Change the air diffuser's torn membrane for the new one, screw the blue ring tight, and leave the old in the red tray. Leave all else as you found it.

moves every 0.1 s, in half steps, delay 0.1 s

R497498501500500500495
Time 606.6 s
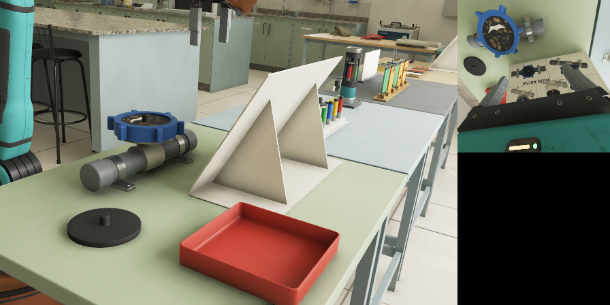C518 R494519502500600500548500588110

R489502500500512500500
R476512496500532500489
R454524491500564500500
R430538485500596500489
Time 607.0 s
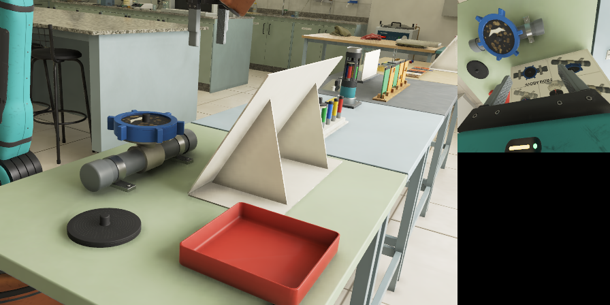C518 R492520502500600500556500583094

R412548482500622500500
R402554480500636500488
R400558479500642500500
R398558478500644500489
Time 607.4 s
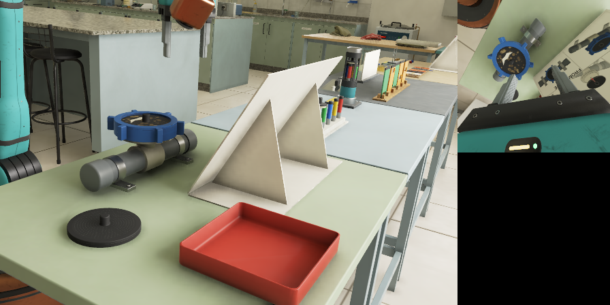C518 R481526499500600500591500542071

R400558479499644502500
R400558479499644502489
R400560479499644502500
R402562480499646502489
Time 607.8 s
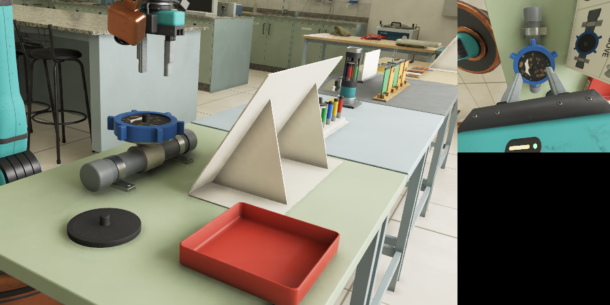C518 R463537495500600501590500457049

R404560481499642502500
R409558479499638502497
R421548481499618502500
R437536484499592502500
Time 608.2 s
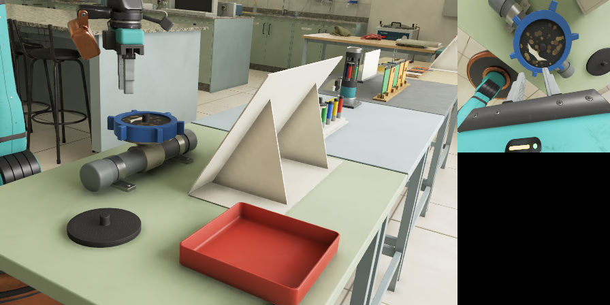C518 R449547492500600500535500406035

R456524490499562502500
R474514495500536500500
R486506498500520500500
R491500501500508500503
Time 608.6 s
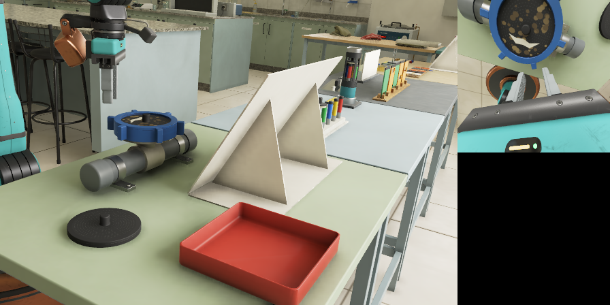C518 R442551490500600500501500400035

hold
R497498501500500500496
hold
hold
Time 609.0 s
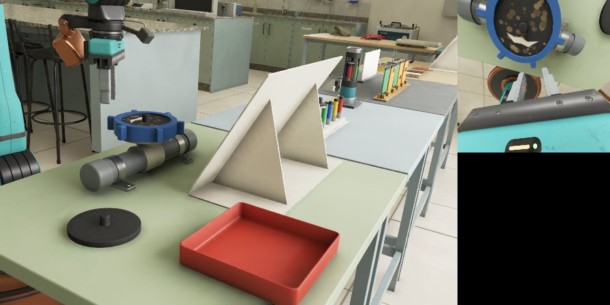C518 R441551490500600500499500400034

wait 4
R497496503
hold
hold
hold
R499500502
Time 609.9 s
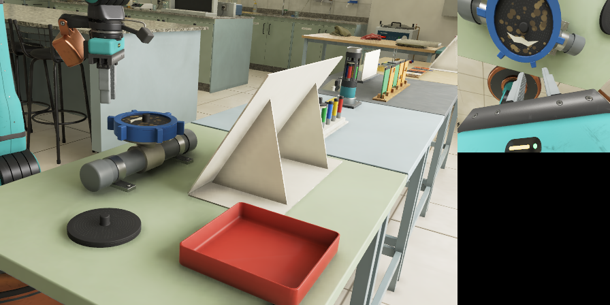C518 R441551490500600501499501400034

R501512503
R501528503
R501548503
R500562500
R498562499
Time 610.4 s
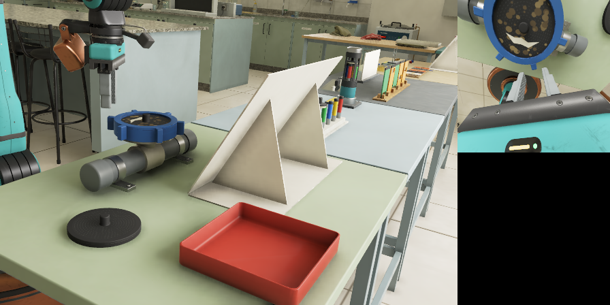C518 R442554490500600501499501400034

R498554499
R497534501
hold
hold
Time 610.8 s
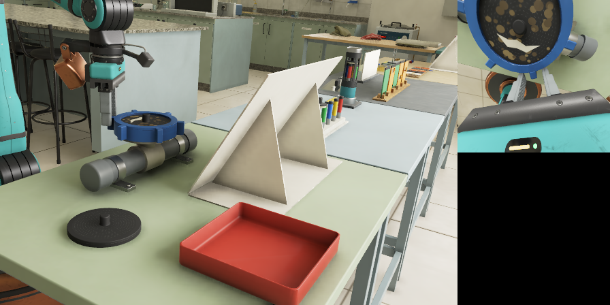C518 R442563490500600501499501400034

R499500502500500500491
hold
R499500502
hold
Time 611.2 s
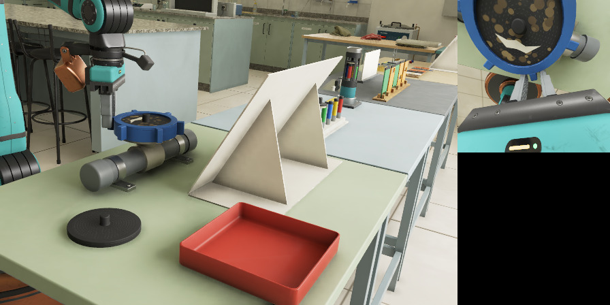C518 R442565490500600501499501400025

R499500502500500500475
hold
R499498502
hold
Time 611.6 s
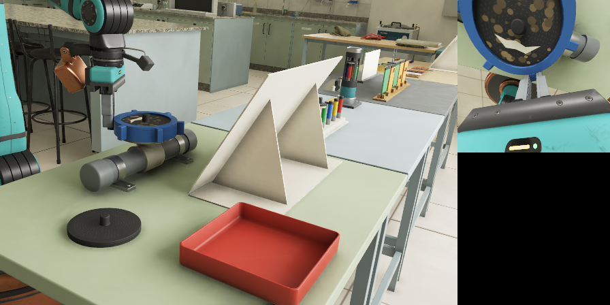C518 R442565490500600501499501400011

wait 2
R499500491500486500500
R498500480500470500500
R502500466500448500500
R508502451500428500500
R520500437498404499500
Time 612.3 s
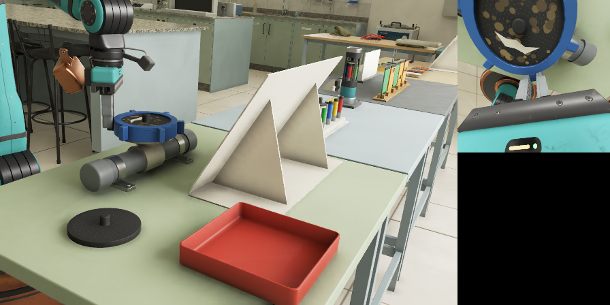C518 R442565488500600501510501401011

R536500426498382499500
R556500424498364499500
R574498429498354499500
R588498446498350499500
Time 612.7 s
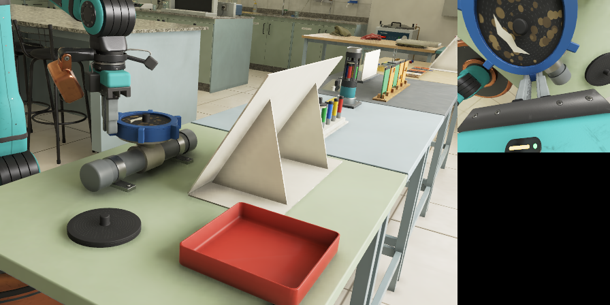C518 R445565479500600500555501417011

R598498464498348499500
R604498486498348499500
R606498506500348500500
R600498530500348500500
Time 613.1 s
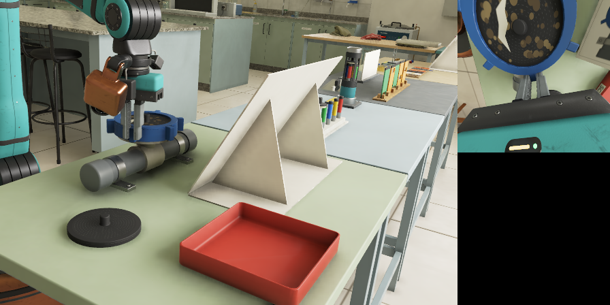C518 R460565470499600500600501493011

R594498551501348498500
R581500569501348498500
R570500586501346498500
R550500597501346498500
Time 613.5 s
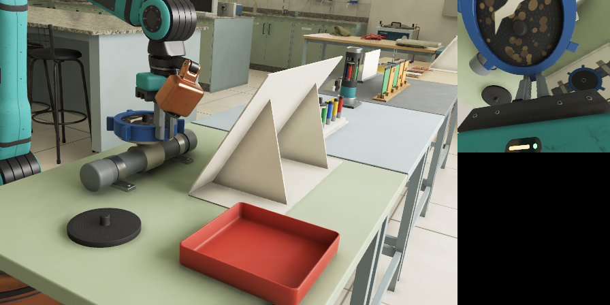C518 R476565475499600500572501569011

R529500606501348498500
R506498607501348498500
R486498605503348499500
R464498600502348501500
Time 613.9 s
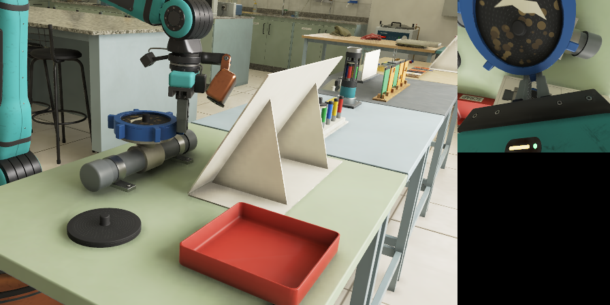C518 R482564491500600499497501600011

R446500592502348501500
R428498578502348501500
R415498562502350501500
R408498541502354501500
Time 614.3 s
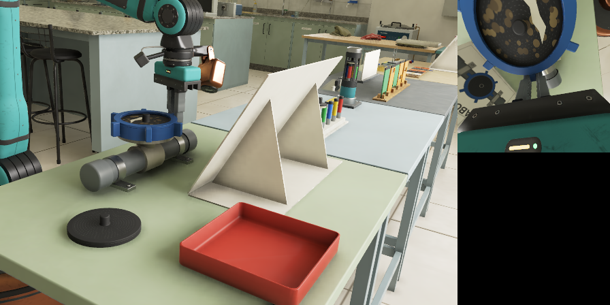C518 R475564505500600500424501565011

R405498525500358500500
R407500504500364500500
R411500488500372500500
R425500481499392502500
